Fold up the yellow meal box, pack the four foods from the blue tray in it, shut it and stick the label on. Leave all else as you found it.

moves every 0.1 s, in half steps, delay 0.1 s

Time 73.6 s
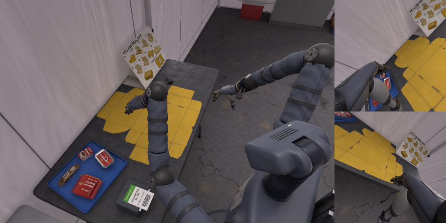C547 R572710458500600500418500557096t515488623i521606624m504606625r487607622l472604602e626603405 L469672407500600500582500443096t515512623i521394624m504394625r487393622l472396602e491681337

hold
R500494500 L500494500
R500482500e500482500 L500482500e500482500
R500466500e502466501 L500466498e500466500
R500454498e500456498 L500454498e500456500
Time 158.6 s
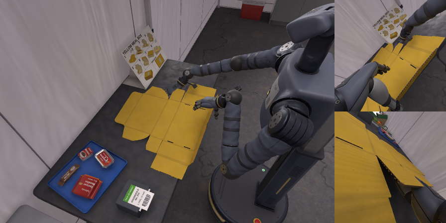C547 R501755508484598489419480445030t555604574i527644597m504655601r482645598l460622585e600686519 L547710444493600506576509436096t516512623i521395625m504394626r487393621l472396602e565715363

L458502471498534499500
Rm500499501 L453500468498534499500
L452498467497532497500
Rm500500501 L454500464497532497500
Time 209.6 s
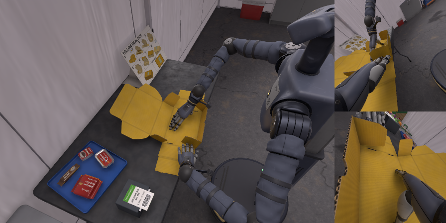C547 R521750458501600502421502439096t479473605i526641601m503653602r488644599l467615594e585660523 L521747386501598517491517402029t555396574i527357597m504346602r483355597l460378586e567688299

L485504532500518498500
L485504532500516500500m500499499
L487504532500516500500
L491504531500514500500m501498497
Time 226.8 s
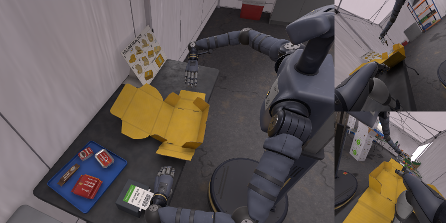C547 R537713508505594467482469407096t486474610i527640602m504649606r488644598l467615594e610655540 L497733356510588546482547414096t515513623i521394624m504393625r487393622l472396602e559685301

hold
hold
hold
R500500500500498500500 L504500501 B502500502
R498500499 L508500500 B505500504
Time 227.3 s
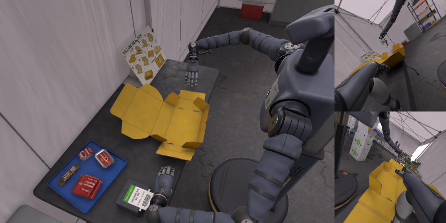C547 R537713508505594467482469407096t486474610i527640602m504649606r488644598l467615594e611655540 L498733356510588546482547414096t515513623i521394624m504393625r487393622l472396602e559685301

R495500495 L510500500500502500500 B507500506
R492502494500498498500 L511500501 B508500507
R495500495 L515500502500502500500 B510500509
R495500497 L517500504500502500500 B512500510
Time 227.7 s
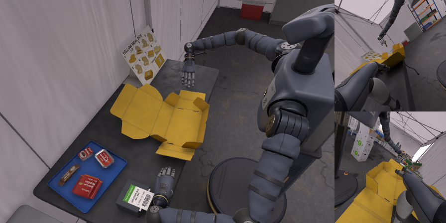C547 R531713507506594467485468406096t486474610i527640602m504649606r488644598l467615594e604655540 L498733355509588546483547413096t515513623i521394624m504393625r487393622l472396602e560684300

R495500495 L518500508500504500500 B513500511
R495500495500498500500 L519500510500504500500 B514500512
R497500497 L519500510500504500500 B515500513
R497500497 L521500509500504500500 B516500513
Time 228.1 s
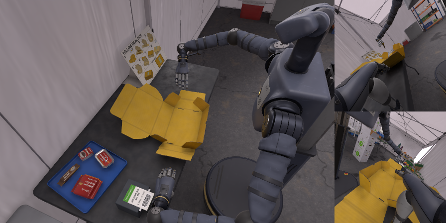C547 R521713504508594467489468406096t486474610i527640602m504649606r488644598l467615594e593656540 L499733354509588546484547413096t515512623i521394624m504393625r487393622l472396602e561684298

L519500512500506500500 B516500513
L520500514 B515500513
L518500514500504500500 B514500513
L517500512500506500500 B514500512
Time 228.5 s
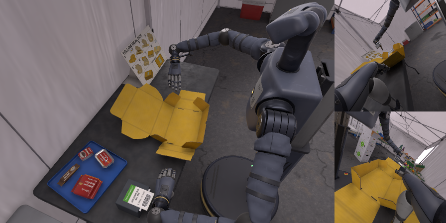C547 R511713502509594468493468405096t486474610i527640602m504649606r488644598l467615594e581656541 L499733354508588546484547413096t515512623i521394624m504393625r487393622l472396602e561684296

R502498501 L516500513 B513500511
R503500503 L512500514501504498500 B511500510
R503500503 L509500512502504500500 B509500508
R505500505500502502500 L507498513500504500500 B507500506
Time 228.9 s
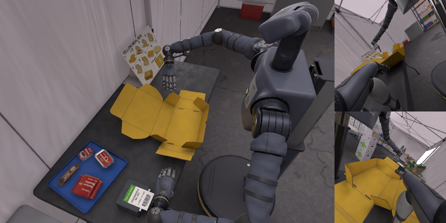C547 R503713500510594468496468405096t486474610i527640602m504649606r488644598l467615594e571656541 L498733354509588546484547413096t515513623i521394624m504393625r487393622l472396602e561684295

R506498507 L505498511500504500500 B505500505
R506498507 L500498508 B503500503
R505500505500502500500 L498500507500502500500
R505500505 L498500507
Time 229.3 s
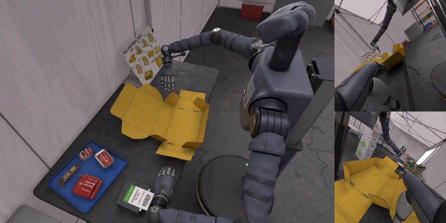C547 R501713501510594468496469405096t486474610i527640602m504649606r488644598l467615594e569655542 L498733355510588546483547413096t515513623i521394624m504393625r487393622l472396602e559685296

R506500507 L497500505
L499500502
hold
R500500498
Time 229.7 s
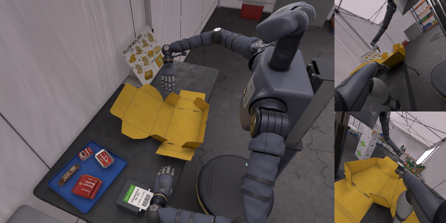C547 R502713502509594468495469405096t486474610i527640602m504649606r488644598l467615594e570655543 L497733356510588546483547414096t515513623i521394624m504393625r487393622l472396602e559685297

hold
hold
hold
Rt502501502i499497503m500499501
Rt509504506i498488511m500491508r500496504l500500501
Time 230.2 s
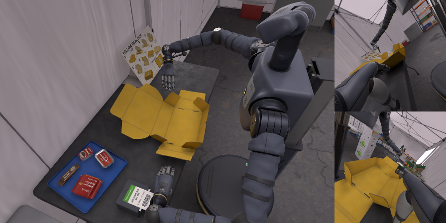C547 R502713501509594468495469405096t486475610i526639603m504649606r488644598l467615594e570655542 L497733356510588546483547414096t515512623i521394624m504393625r487393622l472396602e559685297

Rt516508509i496477517m500476515r500488511l501497503
Rt520509509i496474516m500469516r500475518l503493506
Rt516509507m499471511r500471518l503495504
Rt513506504i498490505m499482505r499482510l504492505
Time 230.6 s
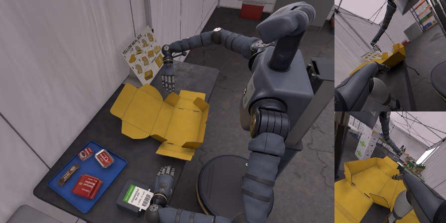C547 R502713501509594468495469405096t504484620i522612622m504622622r488626613l469611598e570655542 L497733356510588546483547414096t515512623i521394624m504393625r487393622l472396602e559685297

Rt508502502m500489502r500486505
hold
Rm500497500
hold
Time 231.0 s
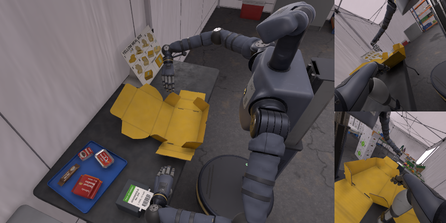C547 R502713501509594468495469405096t515488623i521606624m504606626r488607621l473601604e570655542 L497733356510588546483547414096t515512623i521394624m504393625r487393622l472396602e559685297

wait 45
R501506498499500496500t500506502i500495502m500498500r500496500l500497502
R503516495500498494500t500515502i500484502m500489500r500488500l500490505
R502526491501498489500t500516501i500484501m500488500r500487500l500489505
R501530489501496487500m500489500r500487500l500491503
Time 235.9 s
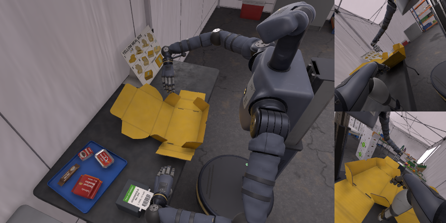C547 R503715501513594469495469405085t515497625i521595626m504600626r488599621l473595607e569656542 L497733356510588546483547414096t515513623i521394624m504393625r487393622l472396602e559685297

R503536487500496485500t500508499i500492499m500489500r500487500l500489501
R505538486500496484500t500512500i500489500m500488500r500487500l500489500
R505538486500496484500t500514500i500488500m500488500r500487500l500492499
R503536487500496485500t500512500i500488500m500488500r500488500l500498499
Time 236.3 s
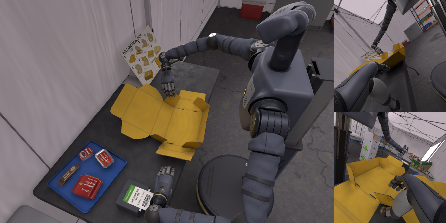C547 R504723498525592469494469405058t515511625i521582625m504585626r488583621l473580609e563661537 L497733356510588546483547414096t515513623i521394624m504393625r487393622l472396602e559685297

R501528489501498489500t500508500i500495500m500489500r500495500l500496500
R500518492500498492500t500502500i500496500m500494500r500496500
R501510496t500498500i500499500m500499500
R502504500t500504499i500495499m500499499
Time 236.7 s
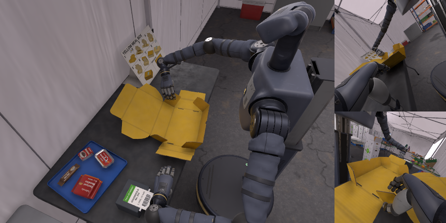C547 R504728496533589469494470405039t515520625i521574625m504574626r488575621l473576609e559665532 L497733356510588546483547413096t515513623i521394624m504393625r487393622l472396602e559685297

Rt500502500i500499500m500498500
Rt500505500i500498500m500498500
Rt500502500i500498500m500497500r500497500l500497500
Rt500504500i500496500m500495500r500496500l500495500
Rt500504500i500496500m500495500r500496500l500495500
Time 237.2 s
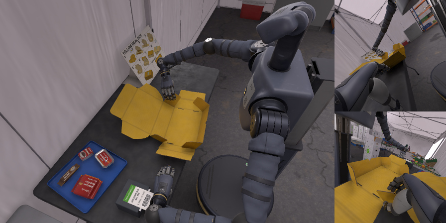C547 R504729496533589469494470405032t515524624i521570625m504571625r488572621l473574609e558665532 L497733356510588546483547414096t515512623i521394624m504393625r487393622l472396602e559685297

Rt500504500i500496500m500495500r500496500l500495500
Rt500504500i500496500m500495500r500496500l500495500
Rt500504500i500496500m500495500r500496500l500495500
Rt500504500i500496500m500495500r500496500l500495500
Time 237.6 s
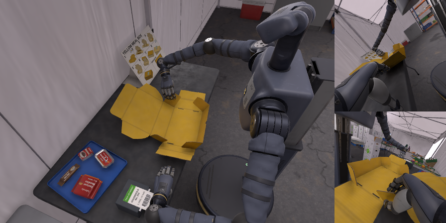C547 R504729496533590469494470405023t515528624i521565625m504566625r488567621l472568609e558665532 L497733356510588546483547414096t515513623i521394624m504393625r487393622l472396602e559685297

Rt500504500i500496500m500495500r500496500l500495500
Rt500504500i500496500m500495500r500496500l500495500
Rt500504500i500496500m500495500r500496500l500495500
Rt499504500i500495500m500495500r500496500l500495500
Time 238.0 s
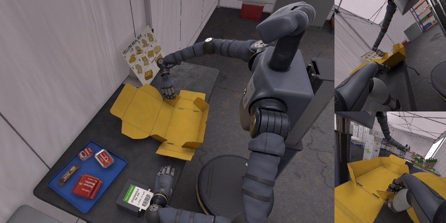C547 R504729496532590469494470405013t516533624i521561625m504560625r488563621l472562609e558665532 L497733356510588546483547414096t515512623i521394624m504393625r487393622l472396602e559685297

Rt499504500i500495500m500495500r500496500l500495500
Rt500504500i500495500m500495500r500496500l500495500
Rt500504500i500495500m500495500r500496500l500496500
Rt500502500m500499500r500495500l500496500
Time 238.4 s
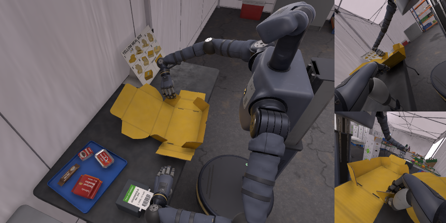C547 R504729496532590469494470405003t515537624i521555625m504554626r488558621l472556609e558665532 L497733356510588546483547414096t515513623i521394624m504393625r487393622l472396602e559685297

Rt501512496i500495498m500496498r500492500l500496500
Rt503524489i499490494m501494495
Rt504532484i499486493m501491495r500496498l501498499
Rt504529485i499485493r501495497l501498499
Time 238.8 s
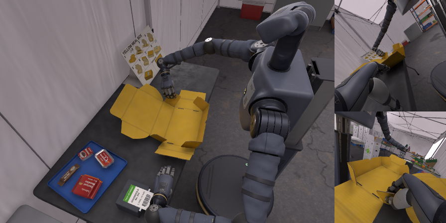C547 R504728496532590469494470405000t515539624i521553625m504552625r488552622l472551609e558665532 L497733356510588546483547414096t515512623i521394624m504393625r487393622l472396602e559685297

Rt503528486i499482492m500490495
Rr501496498
R502500500503502503500
R506500499506502509500r500497499e517484520
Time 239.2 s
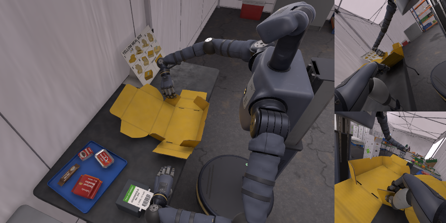C547 R504729496533589469494470405000t516541624i523553625m503552625r488551621l473550609e558665532 L497733356510588546483547414096t515513623i521394624m504393625r487393622l472396602e559685297

R512498497508502515500
R517498494507502519500
R517500494509502520500
R519500493509502520500
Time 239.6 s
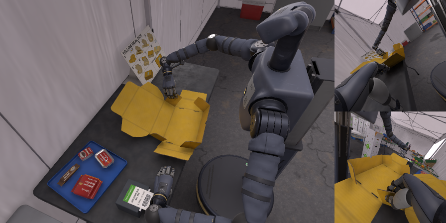C547 R506728495523594474495474404000t516541624i523553625m503552625r487551621l473550609e564662538 L497733356510588546483547414096t515513623i521394624m504393625r487393622l472396602e559685297

R519502493510502522500
R519502493510502522500t501528486r501496498
R519502493510504522500
R519504493510504522500
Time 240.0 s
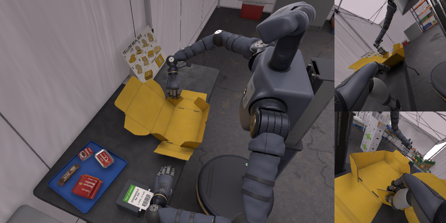C547 R510728493505598482498482402000t516541624i523553625m503552625r488551621l473550609e576658545 L497733356510588546483547414096t515513623i521394624m504393625r487393622l472396602e559685297

R519504493510502522500
R519504493507502521500e537486517
R519506493507504521500e535486516
R517506494510504522500
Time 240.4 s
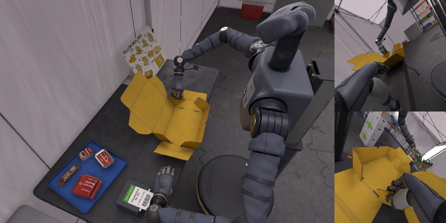C547 R513729492488599489498489401000t516540624i523553625m503552625r488551621l473550609e585655549 L497733356510588546482547414096t515513623i521394624m504393625r487393622l472396602e559686296

R516508492510504522500
R518508491508504523500
R517510494508504523500
R517510494508504523500
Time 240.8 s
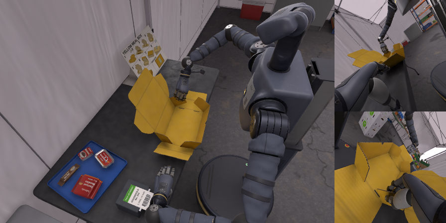C547 R516730491473596496496495400000t516540624i523553625m503552625r488551621l473549609e591654551 L497733356510588546483547414096t515513623i521394624m504393625r487393622l472396602e559686296

R515512492508504523500i496482491
R515512492508504523500
R515514492508504523500
R513514495508504523500
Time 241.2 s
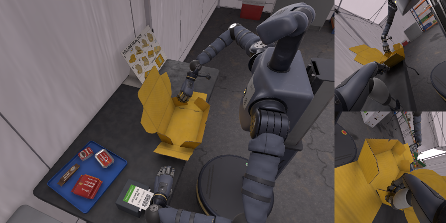C547 R519733489455589504493501400000t516541624i522553625m503552625r488551621l473549609e598654552 L497733356510588546483547414096t515512623i521394624m504393625r487393622l472396602e559686296

R513514495507504521500
R511514495505504519500
R509510496504502516500
R505508497505502511500
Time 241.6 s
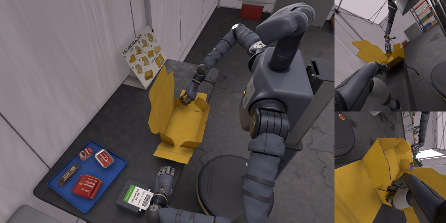C547 R521735488442581509490504401000t516541624i522553625m503552625r488551621l473549609e602655552 L497733356510588546483547414096t515513623i521394624m504393625r487393622l472396602e559686296

Rt500528486m502490495r501496498
R502502501500500502500
R500502502
hold
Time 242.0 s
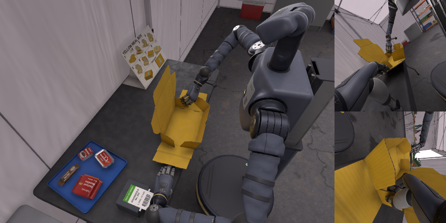C547 R522735487439579511489505401000t516541624i522553625m504551625r488550621l473549609e603656552 L497733356510588546483547414096t515513623i521394624m504393625r487393622l472396602e559686296

Re495492497 L499500502t500496501i500508501m500505500r500504500l500503502e498494507
R497498503499500494500 L493502514502504500500t500495501i500510501r500505500
R495494503497500486500 L490504525504508499500m500505500l500503502
R489490505495500479500 L489504532504508499500t499494500i500502500m500505500r500504500l500503502
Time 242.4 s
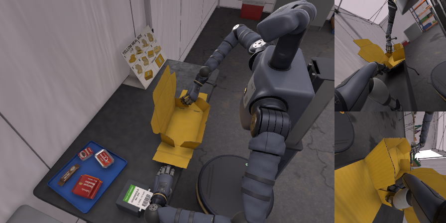C547 R522735488442581510490505401000t516541624i522553625m504551625r488550621l473549609e601653552 L497733358511588547481548414093t516508624i521402625m504398625r488397622l472399604e556687300

R485486506494502475500 L492502533504508499500t499497500i500501500m500501500r500505500l500503502
R483486506494502475500 L496500534504508501500t500493501i500503501m500502500
R483488506494500475500 L498498533504506501500t500499500i500500501m500503500
R483488504492500475500 L503498536502504500500i500499500
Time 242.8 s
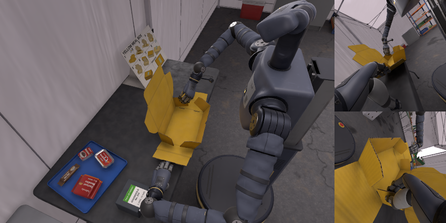C547 R520733488455589507490502401000t516541624i522553625m504551625r488550621l473549609e596651552 L495734365514586549476550417087t515504624i521404625m504400625r488402622l472402606e553689303

R484490504493500479500 L508498539
R490494502497500486500 L511494536
L512488532
R500500498i497480490m501493496r500499500 L509478527
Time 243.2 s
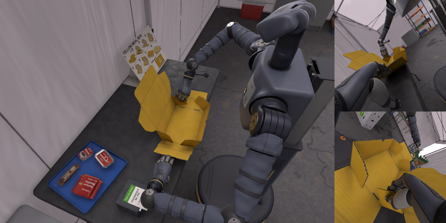C547 R517731489470595502490499401000t516541624i522554625m504550625r489548620l473549609e591651551 L497732373515586549475551418084t515503624i521403625m504404625r488403622l472404606e553692305

L508472525500500500500m499499500
L508468525
Rt498527487m500494497 L509468527m499499500e498490492
L510468531
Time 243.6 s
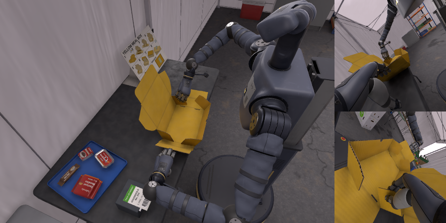C547 R517731489470595502490499401000t517541624i521554625m505550625r489547620l473549609e591651551 L499727378515586549475552418085t515503624i521403625m504404625r488403622l472404606e553691305

L511470534
L510472539
L510474541m500499501
L513478542
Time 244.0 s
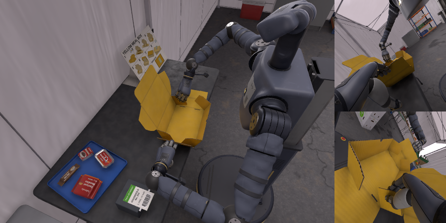C547 R517731489470595502490499401000t516541624i521554625m504550625r489548620l473549609e591651551 L501719387515586549475551418085t515503624i521403625m504404625r488403622l472404606e552691305

L515482542
R504502499501500504500 L514486538
R506504499502500508500 L511488536
R508506498503500512500 L511490534
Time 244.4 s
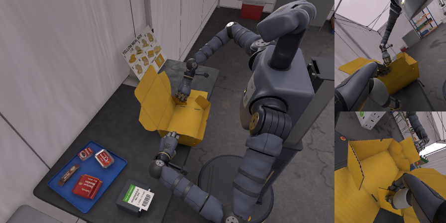C547 R518731489468595503489499401000t516541624i521554625m504550625r489548620l473549609e592651551 L504716395515586549475551418085t515503624i521403625m503403626r488403622l472404606e550692307

R510506498504498516500 L508494533m501500499
R512508497506498515500 L507496527
R511508495506500515500t498527487r500498499 L505498521
R509510496504500516500 L506498517
